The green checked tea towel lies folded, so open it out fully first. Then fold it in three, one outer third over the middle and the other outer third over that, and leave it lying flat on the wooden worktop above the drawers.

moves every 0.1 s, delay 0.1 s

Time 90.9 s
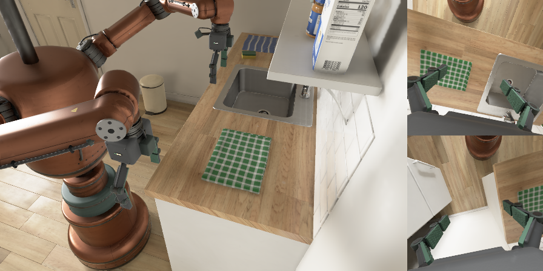C542 R457630353500600500533500594138e375584334 L513630492500600500533500594138e450578555

hold
R500501500 L500502500e502505501
R500506500e503512498 L500506500e505515502
R500513500e505523496 L500513500e509527504
R500521500e507534494 L501520500e511538505
R501528499e507540493 L501527500e513546505
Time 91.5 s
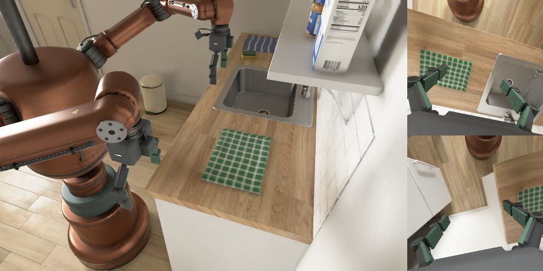C542 R457632354500600500533500594138e376590333 L512632492500600500533500594138e452584556

R501533500e507544492 L501534500e514551505
R500539500e507547491 L500540500500500501500e514554506
R500537500e507545492 L500538500e513551505
R500537500500500501500e507544492 L500536500e512549504
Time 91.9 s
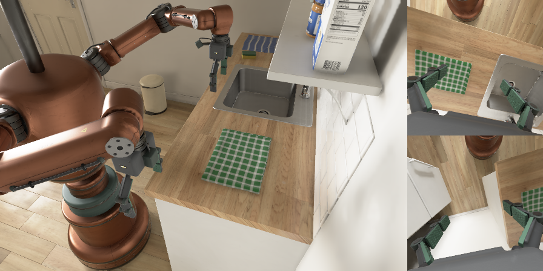C542 R457643354500600500533500594138e377603330 L513643492500600500533500594138e456600558

R500533499e507542493 L500533500e511545504
R500532500e507540493 L500532500e511544503
R500529500e506538493 L500530500e510541503
R500530500e506537493 L500530500e510540502
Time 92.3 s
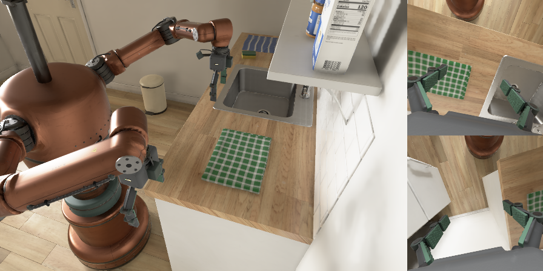C542 R457653353499600500533500594138e379616328 L513653492499600500533500594138e459613559

R500530500e506538493 L500530501e510540502
R500532500e507540492 L500531500e511542502
R500531500e507540492 L500531500e510542502
R500531500e507540492 L500531500e511543502
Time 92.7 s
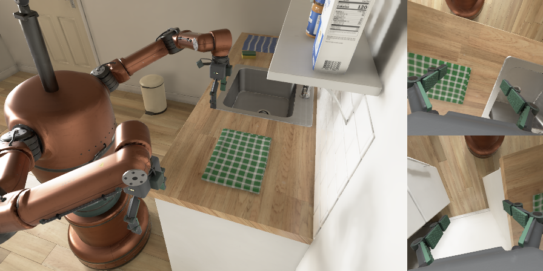C542 R458663353499600500533500594138e381628326 L513663492499600500533500594138e462626560

R499531500e507541492 L499531500e511543503
R499532500e508542491 L499532500e512545503
R499532501e508543491 L499532501e512545503
R499529500e509542492 L499529501e512544502
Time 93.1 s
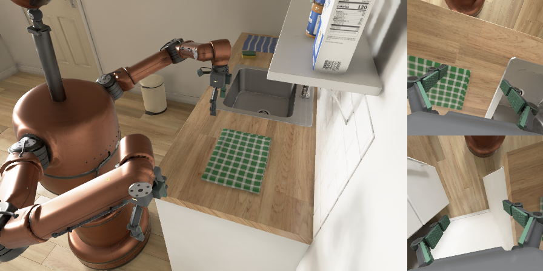C542 R457673353499600500533500594138e383640323 L513672492500600500533500594138e466639561

R498523501500500500500e509539493 L498523501e512541501
R498516500e508532494 L498516501500500500500e510534500
R498509501e505521496 Le508526499
hold
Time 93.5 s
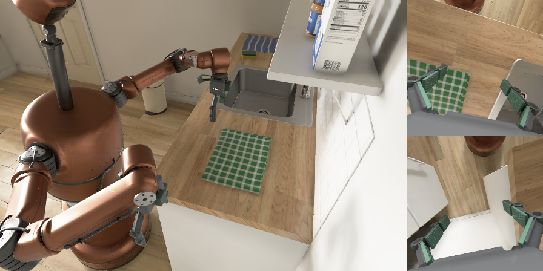C542 R457680353500600500533500594138e386651321 L513679492500600500533500594138e469651561

R499500501500500500500 L499501500
hold
L499501500
hold
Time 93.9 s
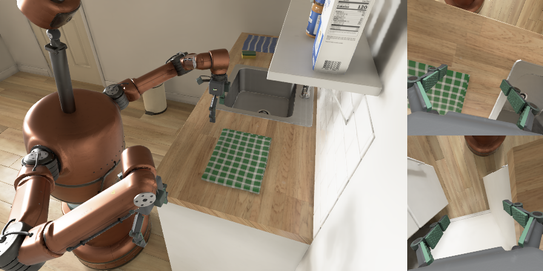C542 R457680354500600500533500594138e386651321 L513680492500600500533500594138e469652561

hold
R501499497502508500460e495494499 L506500496503508500460e504495490
R504498493504517499460e489487499 L514500491507517500460e507486480
R507495489508529498460e482480498 L525501485511529500460e511478466
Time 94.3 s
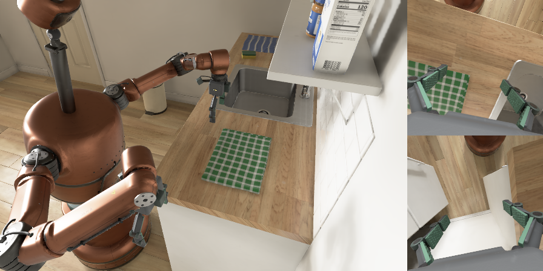C542 R457680353500600501536500593136e385650321 L513680492500600501536499593135e470651559

R509494485510538498460e480482497 L532501481514538500460e513474456
R510492484511543498460e480487496 L536501479516543501460e513475450
R510492483512546498460e488494497 L537501479517546501460e510475448
R511492483512546497460e483499494 L537502478517546501460e505472449
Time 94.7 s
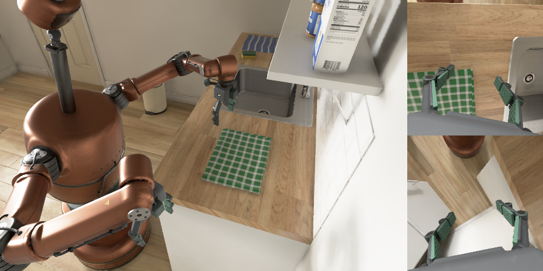C542 R460678349504599510569491572103e380645320 L522680486501599515568488572102e474643544

R510492483512547497460e483501493 L537502478517547500460e502472451
R509492483512547497460e481501493 L537501479517547500461e498470454
R509492484512547498500e481501494 L537500479517547499500e496471457
R509492484512546498500 L538501480517547499500e495476462
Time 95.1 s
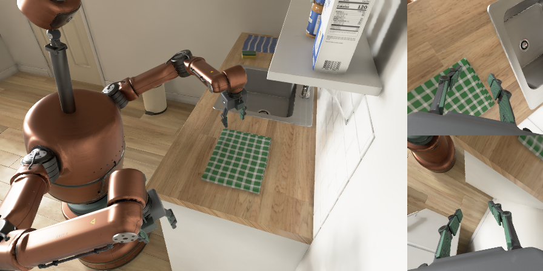C542 R463676344513597518594482529067e374646318 L534681479511595529594481528066e474635529

R510493484512546498500 L538501480517547499500e497486468
R510492485512546498500 L538501481517548500500e500496475
R510492486512547498500 L537501481517548500500e503503481
R510492486512547498500e482502495 L537502481517548500500e503506488
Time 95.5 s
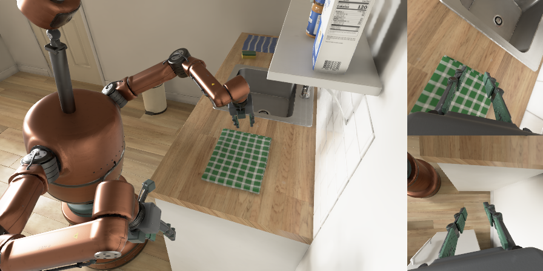C542 R466673339525595521596479479049e369646317 L545681473527589536595480477049e473632520

R509492486512547497500 L536502481517547500500e503506492
R509492486512547497500 L536502481517547500500e502506497
R510492487512547497500 L536503482517546501500e504511501
R510492487512547498500 L532503485515541501500
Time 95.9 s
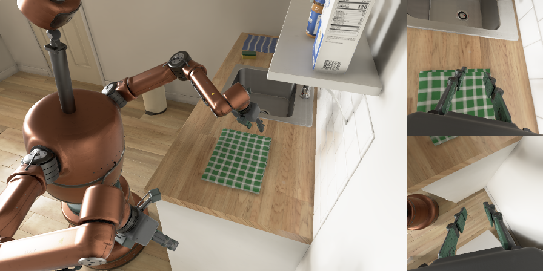C542 R469671335537591517572483433049e364646316 L556682467544583534572489432049e474634517

R510491487512547498500 L525502489512533500500
R510491487512546498500 L516501492507522500500
R511492487511545498500
R509493489510540498500
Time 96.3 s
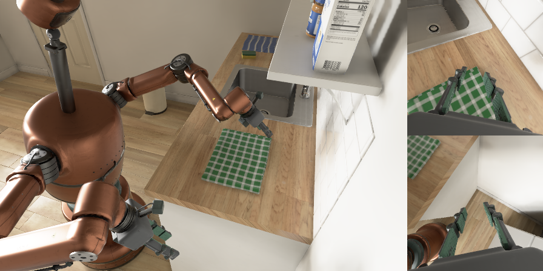C542 R472669330545589507531492405049e363644316 L563683463554580527546500411049e475636518

R507494492508532498500
R504496495505521499500
hold
R501499499
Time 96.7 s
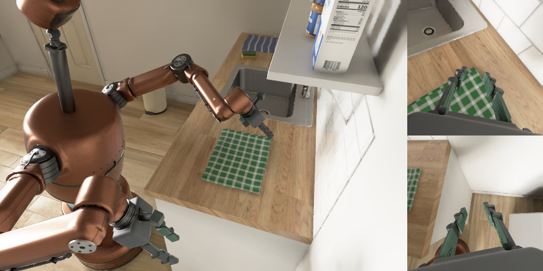C542 R474667328548588499499500400049e363643316 L564683463555579526543500410049e475636518

hold
hold
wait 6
L501507500
R499499501 L502514499
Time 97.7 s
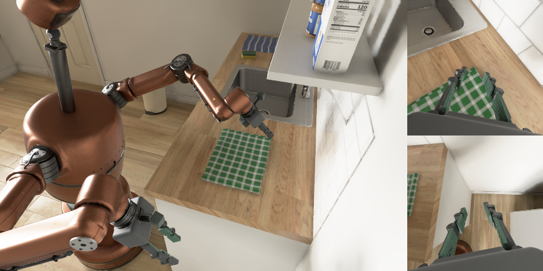C542 R474667328548588498497500400049e364643317 L564683463555579526543500410049e475636518

L503519498
L503520498
L502514499
hold
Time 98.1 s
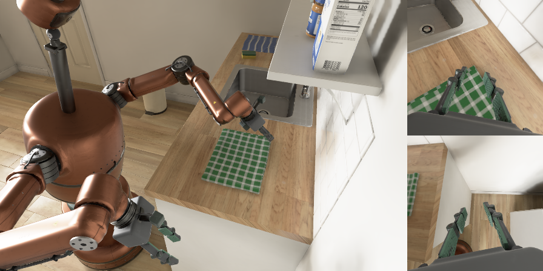C542 R474667328548588498497500400049e364643317 L565688462555580526543500410049e476639518

hold
hold
hold
L499501500
L499503500
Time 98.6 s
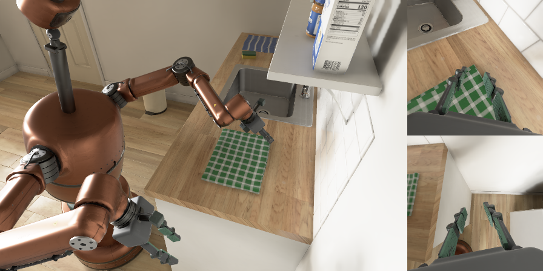C542 R474667328548588498497500400049e364643317 L565689462555579526543500410049e477640518

L499505500
L500506500
L500507500
L500506500
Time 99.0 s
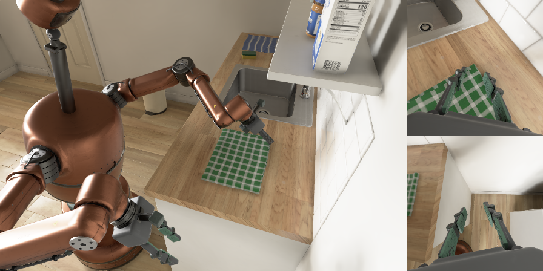C542 R474667328548588498497500400049e364643317 L565691462555579526543500410049e477640518

L499506500
L499506500
L499506500
L500506501
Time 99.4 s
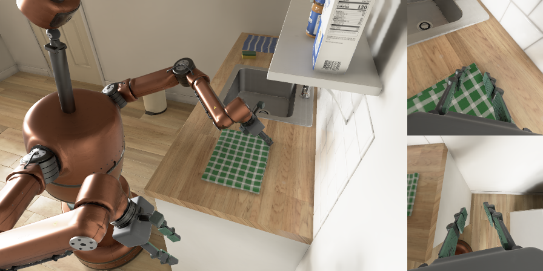C542 R474667328548588498497500400049e364643317 L565693462555579526543500410049e477641518

L500507501
L500499500
hold
L500499500
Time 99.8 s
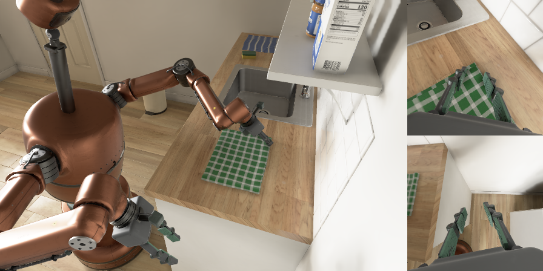C542 R474667328548588498497500400049e364643317 L565693462555579526543500410049e477641518

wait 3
L500500501
L500500501499500500500
hold
L500500501499500500490
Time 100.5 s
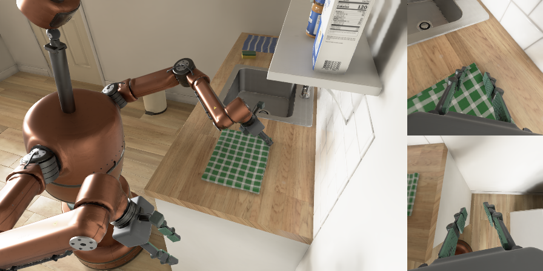C542 R474667328548588498497500400049e364643317 L565693462555580526543500410049e477641518

L499501501500500500490
L499502501500500500490
L500502501500500500490
L500502501500500500490
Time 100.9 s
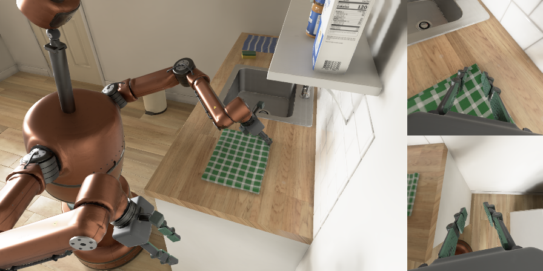C542 R474667328548588498497500400049e364643317 L565693462555580526543500410038e477641519

L500502500500500500490
L500501500500500500490
L500501500500500500490
L500501500500500500490
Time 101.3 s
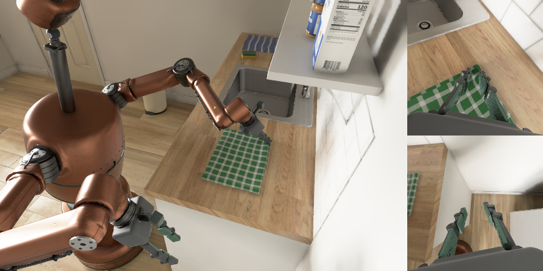C542 R474667328548588498497500400049e364643317 L565693462555579526543500410018e477641519

L500501500500500500492
L500501500500500500494
hold
L500500500499500500495
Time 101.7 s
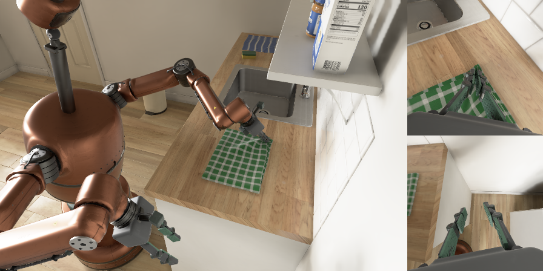C542 R474667328548588498497500400049e364643317 L565693462555579526543500410003e477642518

hold
hold
hold
L496490496
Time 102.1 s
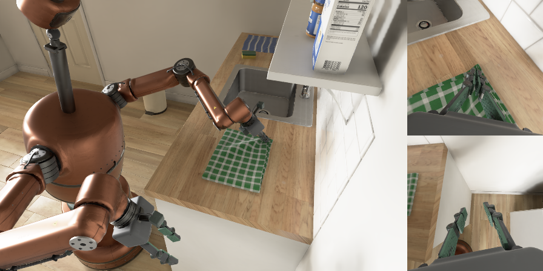C542 R474667328548588498497500400049e364643317 L565693462555580526543499410002e477642519

L492478491
L486464482
L482455476501500501500
L482458474
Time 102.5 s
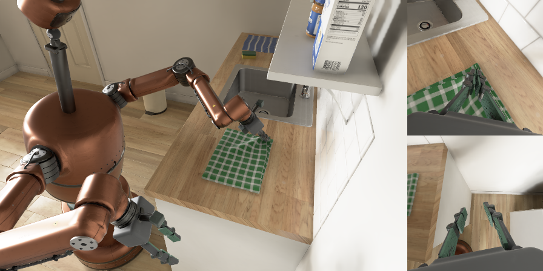C542 R474667328548588498497500400049e364643317 L562687459555580525543499410002e476638516

L484465477
L489478484e493488487
hold
hold
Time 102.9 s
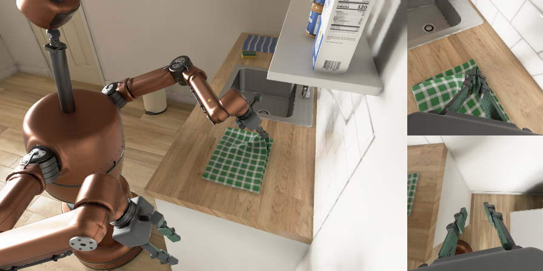C542 R474667328548588498497500400049e364643317 L558677452554580526543500410002e474634510

hold
hold
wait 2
L492498495
L483497489500500499500
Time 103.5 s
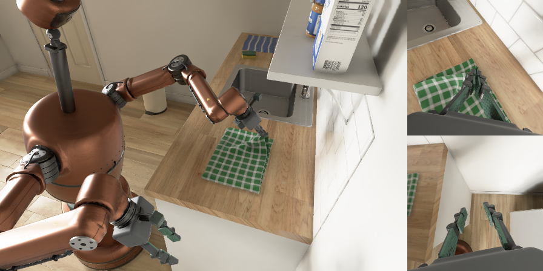C542 R474667328548588498497500400049e364643317 L557676452554580526543500410002e474634510

L472496481
L463497477
L458502476
L455508477e496492496
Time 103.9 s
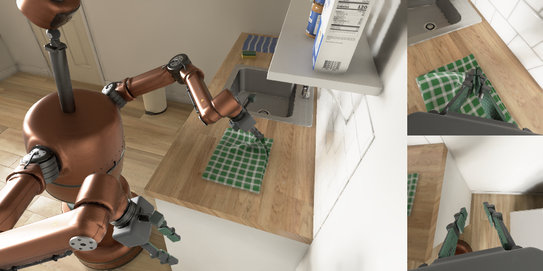C542 R474667328548588498497500400049e364643317 L549675447555579526543500410002e473632509

L455515480
L454521483
L454526486
L454527487
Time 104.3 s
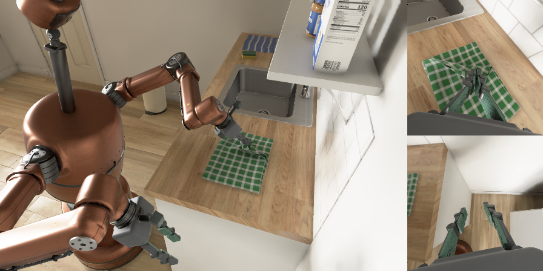C542 R474667328548588498497500400049e364643317 L535680441555579526543500410002e472630509

L454526488
L454523488
L459519488
L467514490500500501523e498497492
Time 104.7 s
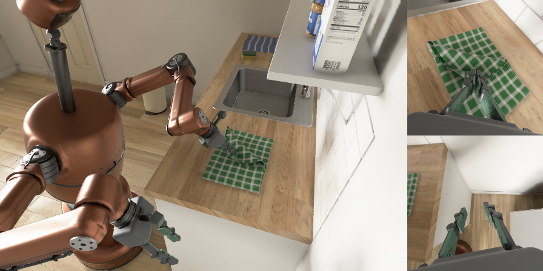C542 R474667328548588498497500400049e364643317 L521688437555579526543500410002e473631508

L478508493e498497494
hold
hold
hold
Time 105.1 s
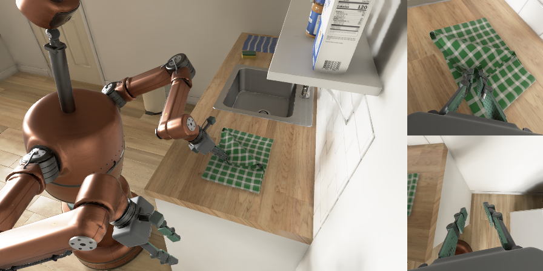C542 R474667328548588498497500400049e364643317 L514690435555579526543500410019e472631507

hold
L498499500
L493499497
L486500494
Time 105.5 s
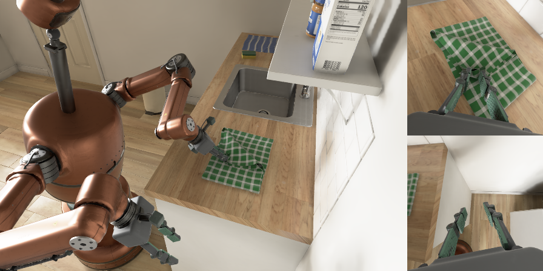C542 R474667328548588498497500400049e364643317 L514690435555580526543500410025e472631507

L477499489e494491488
L470497485e488481484
L464491482e484476480
L461484481e483476479
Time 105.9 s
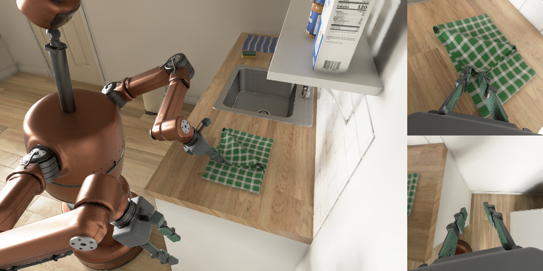C542 R474667328548588498497500400049e364643317 L508690431555580526543500410025e469627503

L463476483e478470481
L470470486e477469485
L481474491e481475490
hold
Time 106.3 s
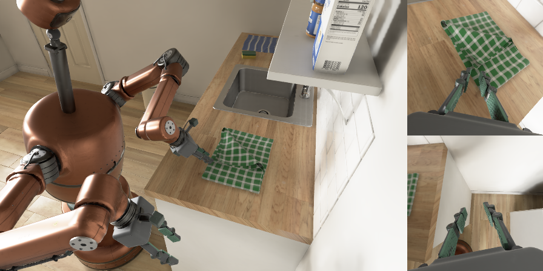C542 R474667328548588498497500400049e364643317 L497683426555579526543500410025e463618498

L496493499
hold
hold
hold
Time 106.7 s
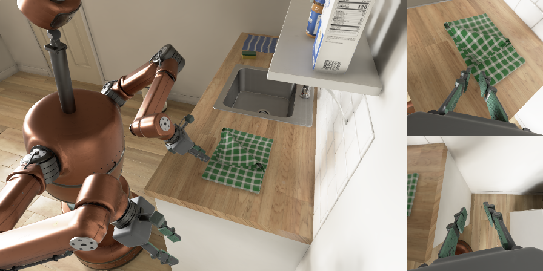C542 R474667328548588498497500400049e364643317 L495681426555580526543500410025e462616497

hold
L513498508500504501525
R501500503500501500500 L527495516500509502500
R507500516503507502500 L546492527500516503500
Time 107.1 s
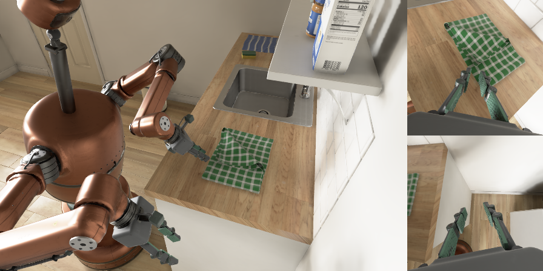C542 R474667328548588498497500400049e364643317 L496680426555580525542500409027e463617500

R515501534506514505500 L559491535499521504500e513509560
R525502554510523508500 L568490539499524504500
R532503570512529511500 L572490541499525504500
R536504580514534512500 L574493540500526504500
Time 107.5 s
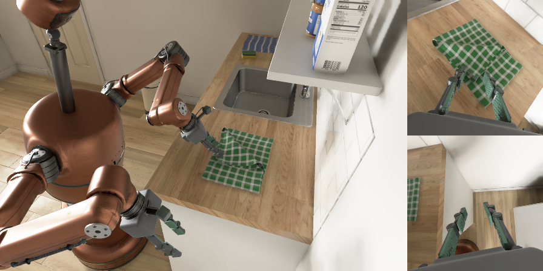C542 R479668337543590498481507402049e376641320 L514678436555582513522501402050e467620518

R538505584515536513500 L575497539500526504500
R538505585515537513500e577487551 L576503536500526504500
R538505586515537513500e572488557 L576507533499526503500e508524531
R538506586515537513500e569491562 L577511531499526503500
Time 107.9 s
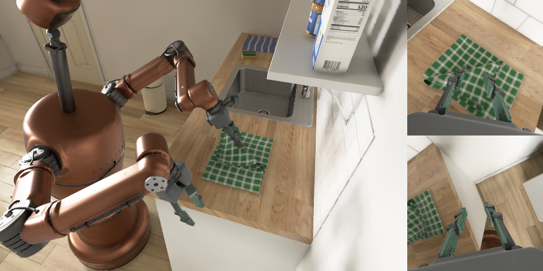C542 R491669362529596499445516418049e400637334 L537677447552585499495502400050e470628532

R538508586516538513500e563496564 L576513529499525503500
R537511586516538513500 L567513525499522503500
R537514586516538513500 L554511519499518502500
R536516586516538513500 L534507511
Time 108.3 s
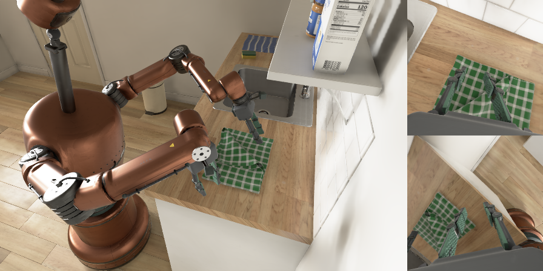C542 R503672388516598507416518449049e420636354 L560681455546588486469500405050e473635533

R536517586516538513500
R536517585516538513500
R535517583516538512500 L501499500
R531515573514533510500
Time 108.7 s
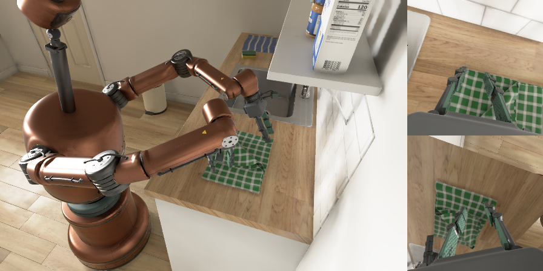C542 R515677414507598519401509489049e434641380 L566682457544588482463500407050e474637532

R524513558511527508500
R515508537
R508504519504509502500
hold
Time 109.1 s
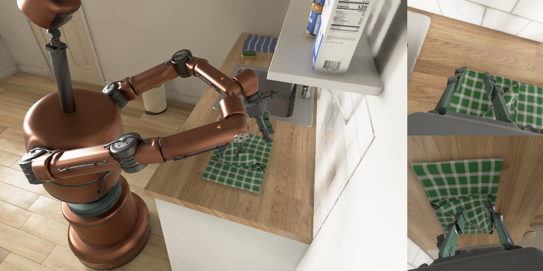C542 R523681432505596528401500517049e439645398 L566682457545588482463500407050e474637532

hold
hold
hold
hold
hold
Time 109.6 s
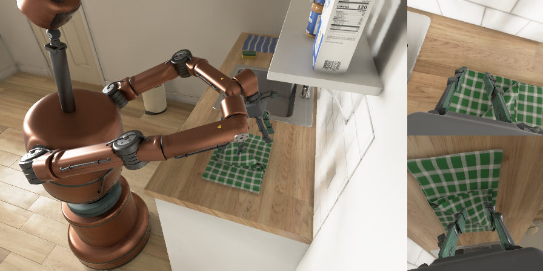C542 R523681433505595529402500519049e439646399 L566682457545588482463500407050e474637532

R500499499 L499499500
L499498500
hold
R500499500
hold
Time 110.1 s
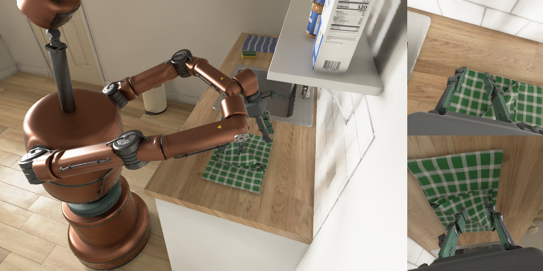C542 R524681432505595529402500519049e439646399 L566682457545588482463500407050e474637532

hold
hold
hold
R499507499 L500508499
R498514499 L501517499500501500500
